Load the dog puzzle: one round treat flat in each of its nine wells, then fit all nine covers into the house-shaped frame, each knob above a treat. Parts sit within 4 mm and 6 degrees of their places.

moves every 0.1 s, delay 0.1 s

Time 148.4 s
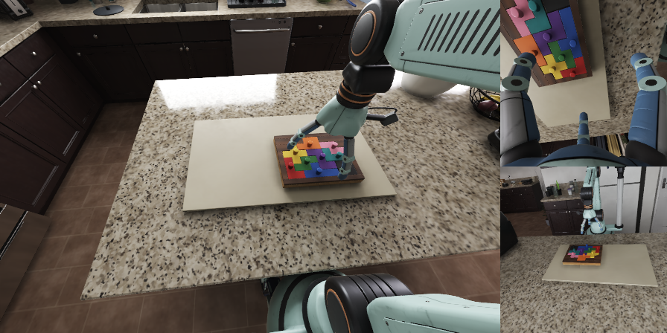C558 R546589319500600500437500422142t500418647i571541647m429541647e551505234

hold
hold
hold
hold
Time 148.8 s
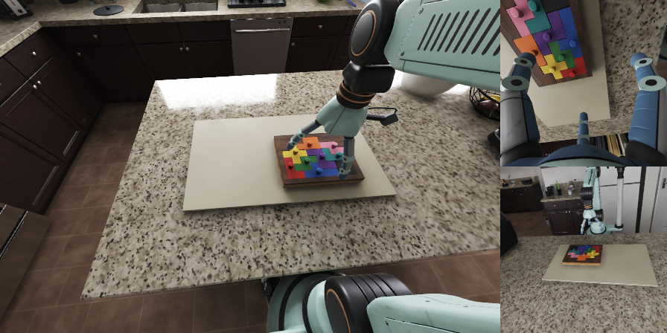C558 R546589319500600500437500422142t500418647i571541647m429541647e551505235

done
